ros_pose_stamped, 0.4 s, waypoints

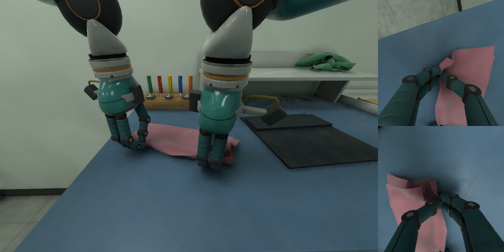R 381 -44 868, 6 1 -100, -94 32 -5, 0, tips 0 -6 146, 12 6 147, -12 5 148. L 436 119 868, 4 -5 -100, 95 -32 6, 0, tips 0 8 147, 12 -7 147, -12 -8 148. Base. Head 0 31. Camera 198 0 1056, 85 0 -52, 0 -100 0
right_pose: {position: {x: 0.3813, y: -0.0443, z: 0.8681}, orientation: {x: -0.582, y: 0.813, z: -0.013, w: 0.028}}
right_gripper: {position: 0.0000}
right_thumb: {thumb_x: 0.0000, thumb_y: -0.0065, thumb_z: 0.1464}
right_index: {index_x: 0.0115, index_y: 0.0059, index_z: 0.1470}
right_middle: {middle_x: -0.0115, middle_y: 0.0055, middle_z: 0.1480}
left_pose: {position: {x: 0.4359, y: 0.1190, z: 0.8684}, orientation: {x: 0.811, y: 0.583, z: 0.003, w: 0.034}}
left_gripper: {position: 0.0000}
left_thumb: {thumb_x: 0.0000, thumb_y: 0.0081, thumb_z: 0.1468}
left_index: {index_x: 0.0115, index_y: -0.0068, index_z: 0.1474}
left_middle: {middle_x: -0.0115, middle_y: -0.0082, middle_z: 0.1481}
base: {forward: 0.0000, left: 0.0000, turn_left: 0.000}
head: {pan: 0.000, tilt: 0.549}

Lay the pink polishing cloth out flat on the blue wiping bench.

right_pose: {position: {x: 0.3833, y: -0.0443, z: 0.8761}, orientation: {x: -0.582, y: 0.813, z: -0.013, w: 0.027}}
right_thumb: {thumb_x: 0.0000, thumb_y: 0.0102, thumb_z: 0.1387}
right_index: {index_x: 0.0115, index_y: -0.0047, index_z: 0.1416}
right_middle: {middle_x: -0.0115, middle_y: -0.0078, middle_z: 0.1418}
left_pose: {position: {x: 0.4379, y: 0.1190, z: 0.8754}, orientation: {x: 0.811, y: 0.584, z: 0.003, w: 0.033}}
left_thumb: {thumb_x: 0.0000, thumb_y: -0.0094, thumb_z: 0.1381}
left_index: {index_x: 0.0115, index_y: 0.0052, index_z: 0.1419}
left_middle: {middle_x: -0.0115, middle_y: 0.0056, middle_z: 0.1423}
head: {pan: 0.000, tilt: 0.538}
